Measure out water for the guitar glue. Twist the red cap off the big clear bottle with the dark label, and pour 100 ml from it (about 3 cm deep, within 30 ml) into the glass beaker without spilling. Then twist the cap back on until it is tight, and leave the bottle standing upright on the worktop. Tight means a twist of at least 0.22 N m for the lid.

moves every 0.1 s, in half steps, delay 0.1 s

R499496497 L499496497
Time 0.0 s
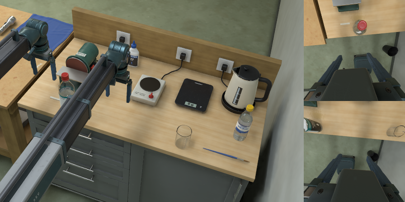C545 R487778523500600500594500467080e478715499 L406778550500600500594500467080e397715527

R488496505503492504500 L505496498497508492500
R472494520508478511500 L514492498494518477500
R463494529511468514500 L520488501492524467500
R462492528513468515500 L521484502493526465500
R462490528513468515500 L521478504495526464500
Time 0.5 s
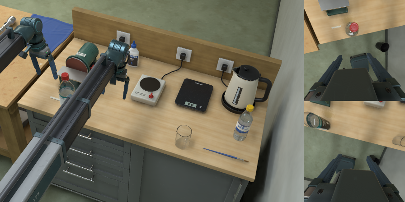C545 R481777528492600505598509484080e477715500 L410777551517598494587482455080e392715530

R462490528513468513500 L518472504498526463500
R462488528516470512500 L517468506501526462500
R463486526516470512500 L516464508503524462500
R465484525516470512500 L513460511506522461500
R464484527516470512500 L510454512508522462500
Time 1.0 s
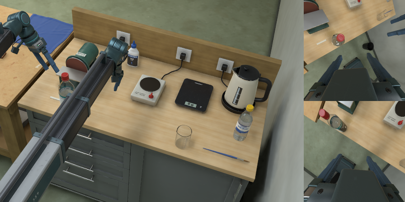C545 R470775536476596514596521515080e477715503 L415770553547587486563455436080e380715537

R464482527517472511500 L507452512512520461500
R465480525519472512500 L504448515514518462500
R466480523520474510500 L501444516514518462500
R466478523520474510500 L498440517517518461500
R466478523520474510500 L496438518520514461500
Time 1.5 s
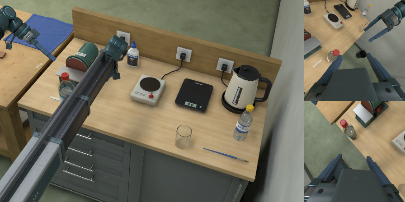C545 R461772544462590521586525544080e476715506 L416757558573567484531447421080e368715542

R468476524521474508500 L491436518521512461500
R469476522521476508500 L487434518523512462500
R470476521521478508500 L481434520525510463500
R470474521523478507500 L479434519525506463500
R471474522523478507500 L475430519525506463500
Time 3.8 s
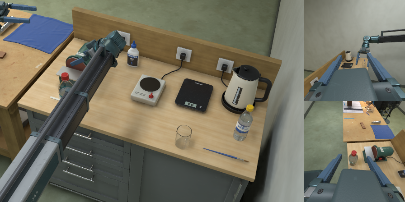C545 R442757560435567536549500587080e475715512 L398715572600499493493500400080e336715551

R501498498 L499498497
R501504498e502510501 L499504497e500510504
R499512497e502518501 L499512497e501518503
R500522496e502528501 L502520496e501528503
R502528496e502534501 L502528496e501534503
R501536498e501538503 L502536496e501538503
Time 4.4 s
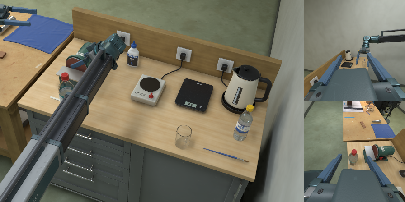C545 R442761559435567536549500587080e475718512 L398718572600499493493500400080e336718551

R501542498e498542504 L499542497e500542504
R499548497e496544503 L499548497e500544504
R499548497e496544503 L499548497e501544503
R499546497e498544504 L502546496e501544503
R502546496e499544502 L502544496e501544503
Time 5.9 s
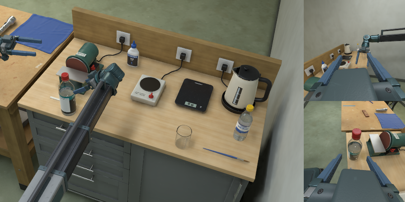C545 R442799560436568536549500587080e474755513 L398757572600501493493500400080e336755551

R499544497e499544502 L501544498e501544503
R501544498e501544503 L502542496e501544503
R501544498e501544503 L500542496e501544503
R501546498e499544502 L500544496e501544503
R499546497e499544502 L499544497e501544503
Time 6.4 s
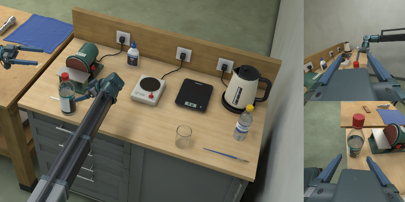C545 R442812559436568536549500587080e474767512 L398770572600501493493500400080e336767551

R499546497e499544502 L501544498e500544504
R501544498e500544500 L501542498e501544503
R501544498e502544501 L501542498e501544503
R501544498e500544500 L501544498e501544503
R501544498e499544502 L499544497e501544503
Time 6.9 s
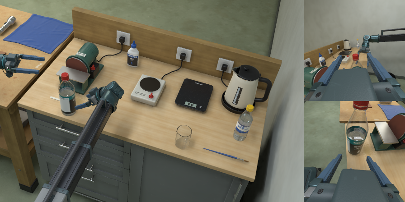C545 R442824560436568536549500587080e474780513 L398782572600501493493500400080e336780551

R501542498e502544501 L500540496e501544503
R500536496e503544499 L500534496e501544503
R500528496e504538497 L501526498e501538503
R501516498e502524501 L501516498501500498500e500524504
R501506498e501512503 L501506498e501512503
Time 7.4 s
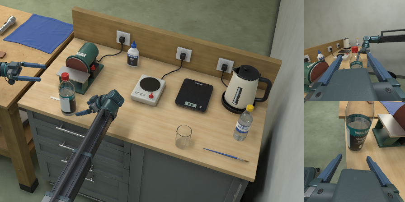C545 R442835559435567536549500587080e475792512 L398792572600499493493500400080e336792551

hold
hold
R495496502
R466496519
R438496536
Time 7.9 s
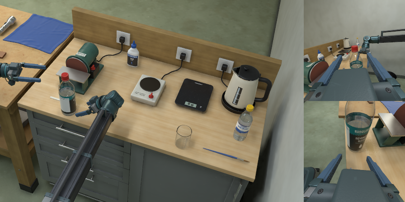C545 R441836560435567536549500587080e474793512 L398793572600499493493500400080e336793551

R433496536
R448494528 L499496497
R455494523
R461494521
R465496516
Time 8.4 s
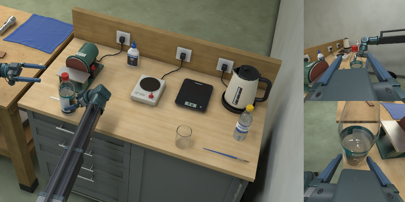C545 R426836569435567536549500587080e462793521 L398793572600499493493500400080e336793551

R474496512
R483494507 L502496496
R489494504
R495494502
hold
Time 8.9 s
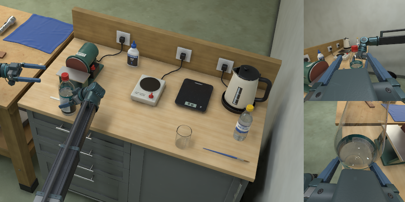C545 R420836572435567536549500587080e456793524 L398793572600499493493500400080e336793551

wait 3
R502496496500500500460
R502496496500500500460
R501496498500500500460
hold
R499494497502500501460
R499494497502500501490
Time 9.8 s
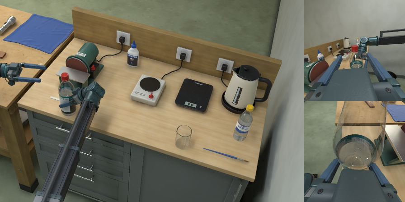C545 R420836572435567536549500587075e456793524 L398793572600499493493500400080e336793551

R501494498500500500490
R501496498500500500490
hold
hold
hold
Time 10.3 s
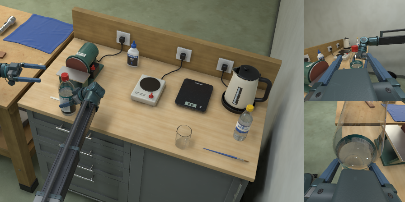C545 R420836572435567536549500587075e456793524 L398793572600499493493500400080e336793551

hold
hold
R499494497 L501494498
R499484497e500490500 L501486498e501490503
R501470498e500476500 L501470498e501476503
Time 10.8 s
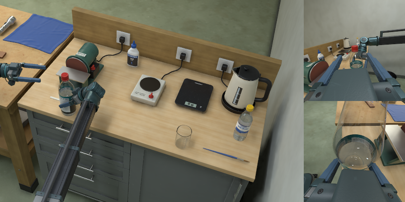C545 R420836572435567536549500587075e456793524 L398793572600499493493500400080e336793551

R502456496e502464501 L500458496e501464503
R502454496e504464500 L500458496e501464503
R502468496e502478501 L500472496e501478503
hold
hold
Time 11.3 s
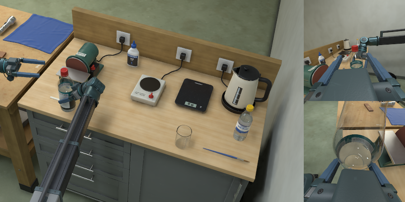C545 R420828572435567536549500587075e456786524 L398786572600499493493500400080e336786551

hold
hold
R515492478500486500500 L525496490500514500480
R531492460500472500500 L551496483500528500500
R539494452500466500500 L566496479500530500500
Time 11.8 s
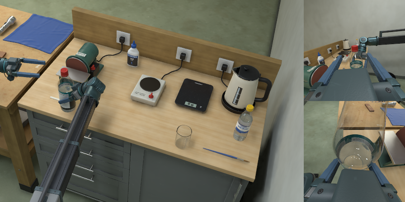C545 R421828571434567534546500589075e457786524 L400786571599499489489500401080e338786552

R536494453500466500500 L567496473500528500500
R533492456500466500500 L568496467502526501500
R531492460500466500500 L572496462502522501500
R528494465500468500500 L574496459500514500500
R521494470500472500500 L576494455500508500500
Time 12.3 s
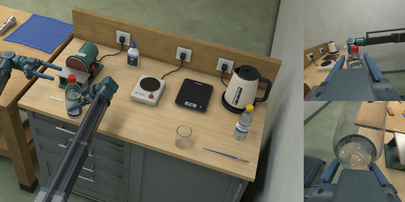C545 R430828559426567511515500599075e470786527 L418786564593500464464500407060e357786561

R512494481500480500500 L577494458
R504494491500486500500 L576494464
R502494496 L561494472
L542494478
L522494486
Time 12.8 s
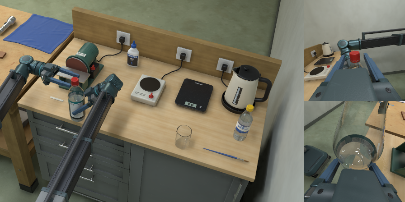C545 R434828555426567499498500600075e473786531 L438786554592500461461500408060e376786554

hold
hold
hold
hold
hold
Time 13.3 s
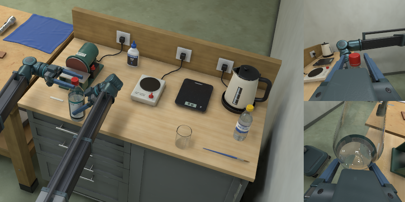C545 R434828555426567499498500600075e473786531 L441786553592500461461500408060e378786552

hold
hold
L501490494499500497460
L505488489499500497460
L504490491499500497460
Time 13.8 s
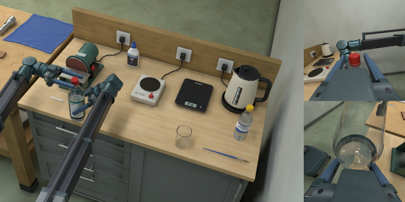C545 R434828555426567499498500600075e473786531 L441786553592499461461500408060e378786552

hold
hold
L499496497500500500460
L500496496500500500466
hold
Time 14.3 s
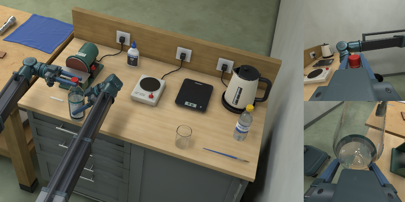C545 R433828555426567499498500600075e473786531 L442785552592498461461500408034e379786551

hold
hold
hold
R501492498499516502500 L501494498500484500500
R500492500499532502500 L502494501500468500500
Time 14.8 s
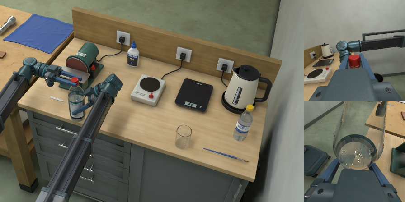C545 R433828555426567499498499600075e473786531 L442785552592498461461500408033e379786551

R500492500499540502500 L501494503500460500500
R502492501499542502500 L500494504500458500500
R502494501500540500500 L502496505500458500500
R502494501500540500500 L500496504500460500500
R502494501500538500500 L500496504500460500500
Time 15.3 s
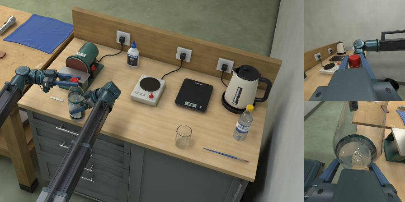C545 R434828556429567523531500595075e471786517 L442785553600498493493500400033e375786533

R502494501500538500500 L499496506498460499500
R503494499500538500500 L500496504498460499500
R503494499500538500500 L498496504500460500500
R502494501500538500500 L498496504500460500500
R502496501500538500500 L497498505500460500500
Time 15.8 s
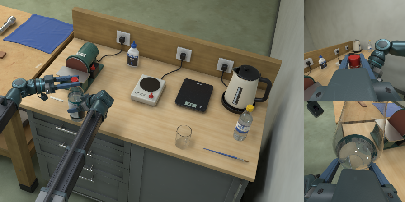C545 R434828557442567547563500578075e464786503 L442785555596498529529500404033e376786513

R503496499500538500500 L498498504500462500500
R503496499500540500500 L496496503500460500500
R503494499500538500500 L496496503500460500500
R503494499500538500500 L496496503500460500500
R504494500501538498500 L496496503500462500500
